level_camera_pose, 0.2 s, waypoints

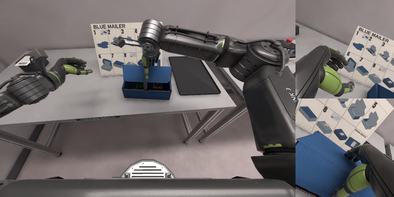R -1 338 440, 0 100 -4, 5 4 100, 96, tips 15 -10 124, 21 102 125, 4 102 125, -12 103 122, -28 101 104. L -277 296 408, 60 50 63, 66 15 -74, 42, tips 15 -18 124, 21 -75 126, 4 -76 125, -13 -76 121, -27 -78 109. Base. Head 0 52. Camera 1312, 0 79 61, 100 0 0
R500584360500600496505504600096t500500500i500500500m500500500r500500500l500500500 L431574352560550563566515426042t500500500i500500500m500500500r500500500l500500500 B500500500 E500500

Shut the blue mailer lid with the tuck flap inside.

R500585360500600496505504600081t500506501i500497501m500499500r500493500l500495502 Li500499499m500499500r500499500l500501500 B501500500 E503499
